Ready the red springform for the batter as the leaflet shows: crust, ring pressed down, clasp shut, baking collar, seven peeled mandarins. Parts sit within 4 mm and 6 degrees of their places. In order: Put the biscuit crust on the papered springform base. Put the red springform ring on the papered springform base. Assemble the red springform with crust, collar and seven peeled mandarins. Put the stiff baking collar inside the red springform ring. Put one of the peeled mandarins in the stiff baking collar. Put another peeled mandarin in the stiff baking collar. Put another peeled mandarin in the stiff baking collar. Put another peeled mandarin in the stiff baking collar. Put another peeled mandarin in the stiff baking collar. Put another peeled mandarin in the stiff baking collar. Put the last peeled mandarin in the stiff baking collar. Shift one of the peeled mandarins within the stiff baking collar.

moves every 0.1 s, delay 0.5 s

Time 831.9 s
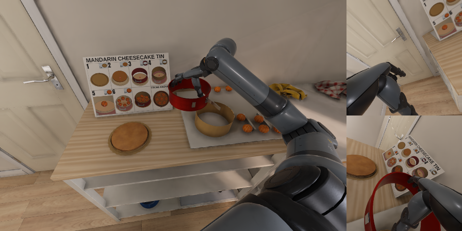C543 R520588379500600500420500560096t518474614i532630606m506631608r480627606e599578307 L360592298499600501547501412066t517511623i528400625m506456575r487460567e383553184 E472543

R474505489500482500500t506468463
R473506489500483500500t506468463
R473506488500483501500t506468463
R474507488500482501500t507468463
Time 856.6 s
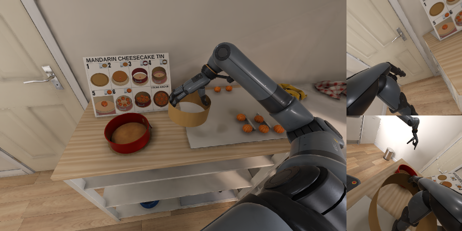C543 R520592360500600500402500480096t518483619i532631605m506631608r480627607e601576306 L360592298498600501547501412066t517511623i528400625m506456575r487460567e383553184 E472543

R453501493501483500500t509459458
R453504494501483500500t509459458i501504496
R453508494500483501500t509459458i501504497
R454510492500483501500t509459458m500516487
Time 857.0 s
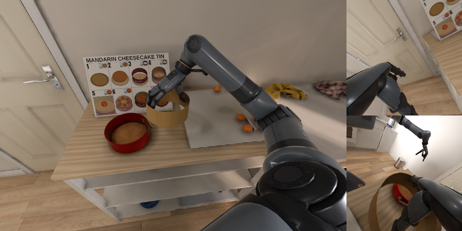C543 R498588356500600499411500454096t518483619i532631605m506631607r480627606e584576319 L360592298498600501547501412066t517511623i528400625m506456575r487460567e383553184 E472543

R457511492501484501500t509459458
R463513493501486500500t509459458i500503498
R471514494500490500500t509459458
R483513497500494501500t509459458
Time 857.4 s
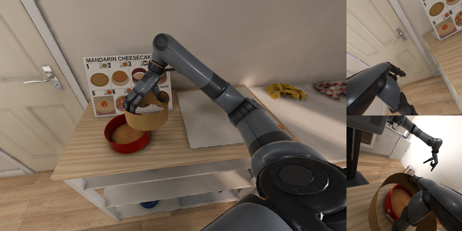C543 R478589353500600500427500432096t519483619i532631605m506631607r480627606e564575328 L360592298498600501547502412066t517511623i528400625m506456575r487460567e383553184 E472543

R493511499t509459458i500502498
R498506500t509459458
R499503500t509459458
Rt509459458i500502499
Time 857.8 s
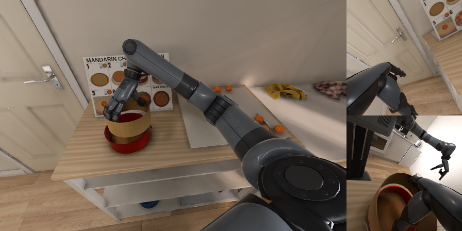C543 R460595350500600500444500417096t519483619i532631605m506631607r480627606e544573330 L360592298498600501547501412066t517511623i528400625m506456575r487460567e383553184 E472543

Rt509459458
Rt509459458i500501500m500516488
Rt509459458
Rt509459458
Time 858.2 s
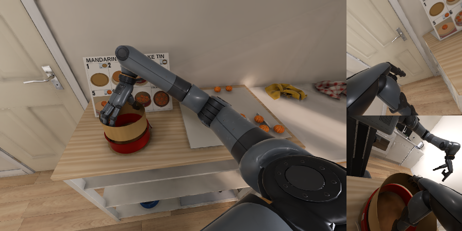C543 R457599349500600499447499415096t519483619i532631605m506631607r480627607e539574329 L360592298498600501547501412066t517511623i528400625m506456575r487460567e383553184 E472543

Rt509459458i500501499m500515488
Rt509459458i500500499
Rt509459458
Rt509459458
Rt509459458i500499501
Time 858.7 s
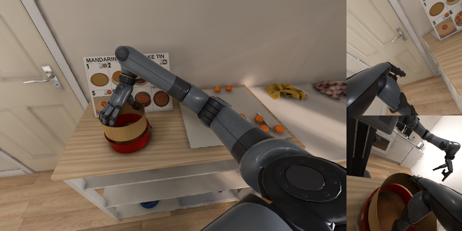C543 R457599349499600500447499415096t519483619i532631606m506632608r480627607e539574329 L360592298498600501547501412066t517511623i528400625m506456575r487460567e383553184 E472543

Rt509459458
Rt509459458m500514488
Rt509459458
Rt509459458
Rt509459458
Rt509459458
Rt509459458
Rt509459458m500515489
Rt509459458
Rt509459458
Rt509459458
Rt509459458
Rt509459458m500514489
Rt509459458
Rt509459458
Rt509459458
Rt509459458
Rt509459458
Rt509459458
Rt509459458
Rt509459458
Rt509459458
Rt509459458
Rt509459458
Rt509459458
Rt509459458
Rt509459458
Rt509459458m500513489
Rt509459458
Rt509459458
Rt509459458
Rt509459458m500514490
Rt509459458
R500502498503500499500t509459458
R501505496506500498500t509459458
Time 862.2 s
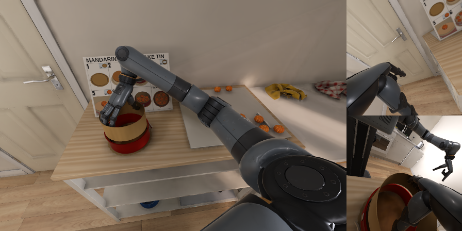C543 R457599349499600500447499415096t518483619i532630606m506630608r480627607e539574329 L360592298498600501547501412066t517511623i528400625m506456575r487460567e383553184 E472543

R501506496505500499500t509459458
R500506498t509459458m500514490
R500506499501500500500t509459458
R500506499t509459458
R500504500t509459458
R500502499t509459458
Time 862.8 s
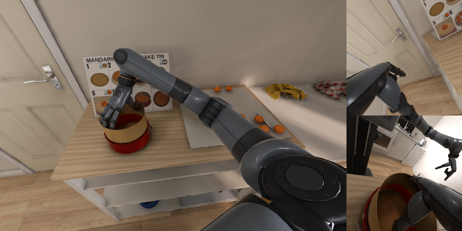C543 R457601348501600505447505415096t518483619i532630606m506631608r480627607e540575329 L360592298498600501547501412066t517511623i528400625m506456575r487460567e383553184 E472543

R500501499t509459458
Rt509459458
Rt509459458
Rt509459458
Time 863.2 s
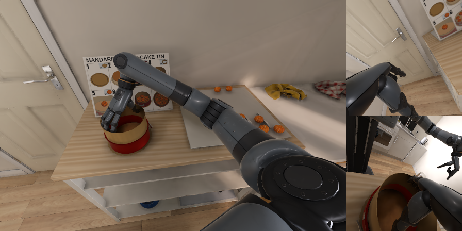C543 R457603348501600507447506416096t518483619i532630606m506631608r480627607e541576328 L360592298498600501547501412066t517511623i528400625m506456575r487460567e383553184 E472543

Rt509459458
Rt509459458
Rt509459458
Rt509459458
Rt509459458
Rt509459458
Rt509459458
Rt509459458
Rt509459458
Rt509459458
Rt509459458
Rt509459458
Rt509459458
Rt509459458
Rt509459458
Rt509459458
Rt509459458
R500501500t509459458
R500508500t509459458
R501518499t509459458
R502521500499500500500t509459458
R501519501t509459458
R501515501t509459458
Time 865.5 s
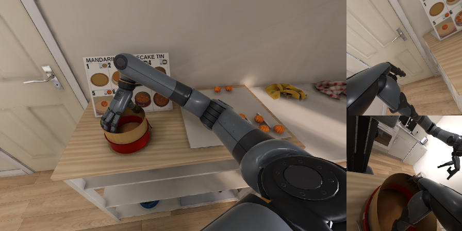C543 R457604348501600507447506416096t518483619i532630606m506631608r480627607e541576328 L360592298498600501547501412066t517511623i528400625m506456575r487460567e383553184 E472543

R500511501t509459458
R499508500t509459458
R499508500t509459458
R500506500t509459458m500513490
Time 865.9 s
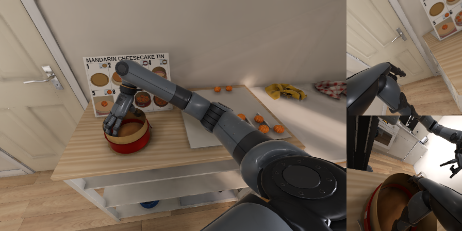C543 R457610348501600506447506415096t518483619i532630606m506631608r480627607e542579327 L360592298498600501547501412066t517511623i528400625m506456575r487460567e383553184 E472543

Rt509459458
R500504500t509459458
Rt509459458
Rt509459458
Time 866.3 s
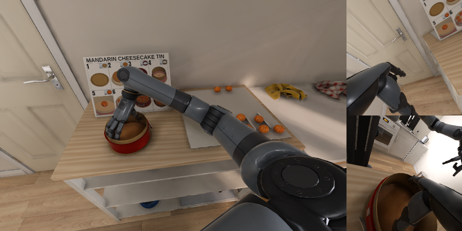C543 R457615348501600506447505415096t518483619i532630606m506631608r480627607e541581326 L360592298498600501547501412066t517511623i528400625m506456575r487460567e383553184 E472543

Rt509459458
Rt509459458
Rt509459458
Rt509459458
Rt509459458
Rt509459458
Rt509459458
Rt509459458
Rt509459458
Rt509459458
Rt509459458
Rt509459458
Rt509459458
Rt509459458
Rt509459458
Rt509459458
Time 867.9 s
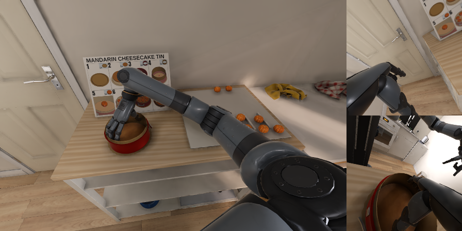C543 R457616348501600506447505415096t519483619i532630606m506631608r480627607e541581327 L360592298498600501547502412066t517511623i528400625m506456575r487460567e383553184 E472543

Rt509459458
Rt509459458
Rt509459458
Rt509459458
Rt509459458
Rt509459458
Rt509459458
Rt509459458
Rt509459458
Rt509459458
Rt509459458
Rt509459458
Rt509459458
Rt509459458
Rt509459458
Rt509459458
Rt509459458
Rt509459458
Rt509459458
Rt509459458
Rt509459458
Rt509459458
Rt509459458
Rt509459458
Rt509459458
Rt509459458
Rt509459458
Rt509459458
Rt509459458m500514490
Rt509459458
Rt509459458
Rt509459458
Rt509459458
Rt503474484i500496504m500502500r499510494
Rt500491496i499490508m500492507r500496505
R500503500t499498500i499488510m500489510r501491508
R499502499500500499500t499501500i499488509m500487509r501488509
R498497499i499488508m500487508r501488508
R497493498i499494504m500493504r501494504
R498490497i499495503m500495503r500496502
R499482498t499501500
R500472500t499499500i499493503m500495502e500485506
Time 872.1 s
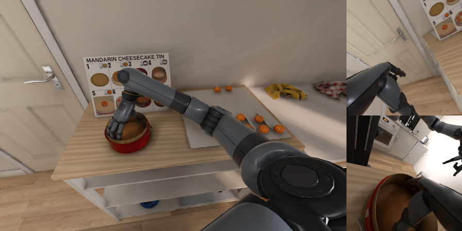C543 R457616348501600505447505415096t518479618i531620615m506623616r481621613e541581326 L360592298498600501547502412066t517511623i528400625m506456575r487460567e383553184 E472543

R503462502500502500500t499494497i500499500m500499500
R509460505500505500500t500501500
R519471510499511500500t500502501
R526486514499516500500t500503501m500501500
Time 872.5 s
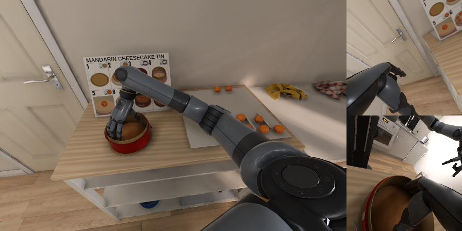C543 R456614347501600506447505415096t518483620i530612620m506613621r481612618e540581327 L360592298498600501547501412066t517511623i528400625m506456575r487460567e383553184 E472543

R528496516499518500500
R528500516499518500500
R528501515499518500500
R528501515500518500500
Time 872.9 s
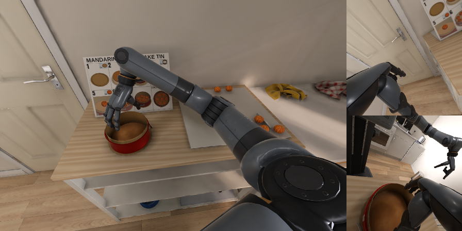C543 R458597349502600506442506419096t517481619i529609621m506611622r482611619e542574329 L360592298498600501547501412066t517511623i528400625m506456575r487460567e383553184 E472543

R529501516500518500500
R529501517500518501500
R529501516500518501500 L501500500
R529502516499517500500
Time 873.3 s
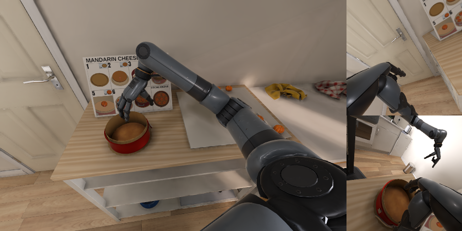C543 R470595356503600504422504437096t517483619i529610621m506611622r482611619e554575329 L360592298498600501547501412066t517511623i528400625m506456575r487460567e383553184 E472543

R529502517499517500500
R527502518500518500500
R527503518500518500500
R528503518500518501500
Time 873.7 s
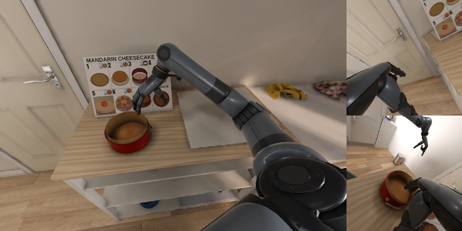C543 R482596363503600503408504461096t517483619i529610621m506611622r482611619e568577326 L360592298498600501547501412066t517511623i528400625m506456575r487460567e383553184 E472543

R527502518500518501500
R527502518500517500500
R528503518500517500500
R528504518500518500500
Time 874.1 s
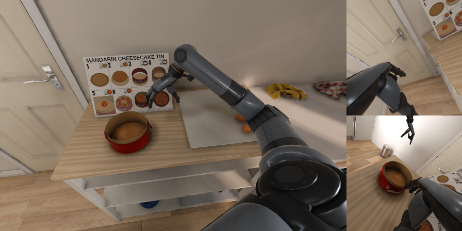C543 R494597371503600501401503488096t517483619i529610621m506611622r482611619e579577322 L360592298498600501547501412066t517511623i528400625m506456575r487460567e383553184 E472543

R526504519500518500500
R525503520501518500500
R525502520501518500500
R525501520500518501500e511493494
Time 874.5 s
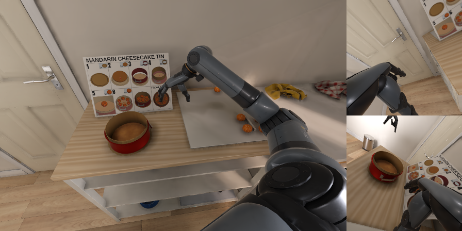C543 R506598380502600500401502515096t517483619i529610621m506611622r482611619e587577317 L360592298498600501547501412066t517511623i528400625m506456575r487460567e383553184 E472543

R525501520500517501500e509494495
R526502519501517500500
R525502518501518500500
R526501518500518500500
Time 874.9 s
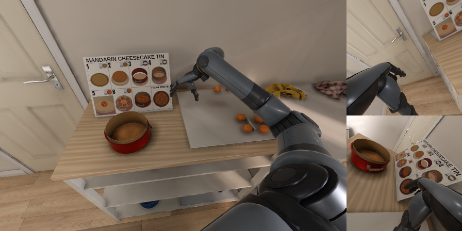C543 R518599389502600500409502542096t517483619i529610621m506611622r482611619e593577313 L360592298498600501547501412066t517511623i528400625m506456575r487460567e383553184 E472543

R526501520500518500500
R525501521501518500500
R525502522501518500500
R525502522501518500500
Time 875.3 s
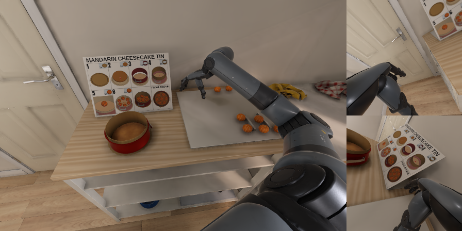C543 R530600398500600500424500565096t517483619i529610621m506611622r482611619e597575311 L360592298498600501547501412066t517511623i528400625m506456575r487460567e383553184 E472543

R524502522501517500500
R524502522501517500500
R524502522501518500500
R523502522501518500500
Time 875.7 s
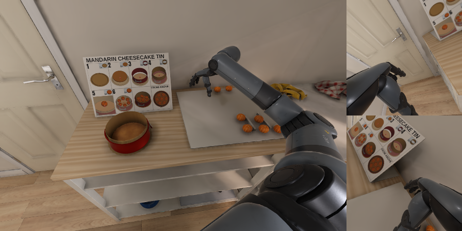C543 R542600408500600500445500583096t517483619i529610621m506611622r482611619e598574310 L360592298498600501547502412066t517511623i528400625m506456575r487460567e383553184 E472543

R522501523501518500500
R522501523501518500500
R522500523501518500500
R523501523501518499500
